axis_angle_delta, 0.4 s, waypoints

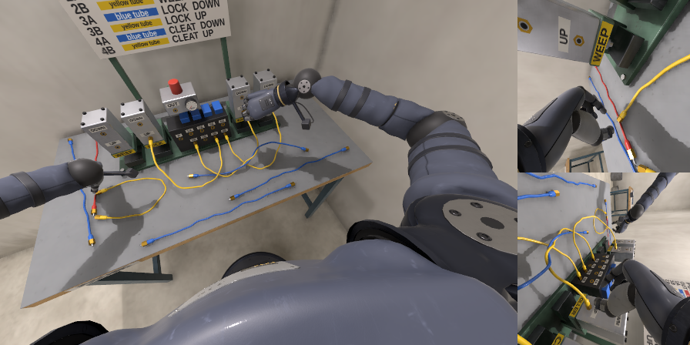R 594 -146 188, 69 16 -71, -23 97 -1, 13, tips 15 27 124, 15 66 125, 6 44 74, -10 40 66, -21 39 59. L 556 439 70, -6 57 -82, -99 -14 -2, 15, tips 15 -25 124, 15 -68 125, 6 -43 74, -10 -40 66, -21 -39 60. Base. Camera 116 -21 603, 50 -16 -85, -30 -95 0

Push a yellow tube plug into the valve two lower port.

right position: 0.0 0.0 0.0; gripper: 1.3; thumb: 0.0 0.0 0.0; index: 0.0 0.0 0.0; middle: 0.0 0.0 0.0; ring: 0.0 0.0 0.0; little: 0.0 0.0 0.0
left position: 1.0 0.9 -0.7; rotation: 0.97 0.21 0.08 8.1; gripper: 1.6; thumb: 0.0 0.0 0.0; index: 0.0 0.0 0.0; middle: 0.0 0.0 0.0; ring: 0.0 0.0 0.0; little: 0.0 0.0 0.0
base: 0.0 0.0 0.0
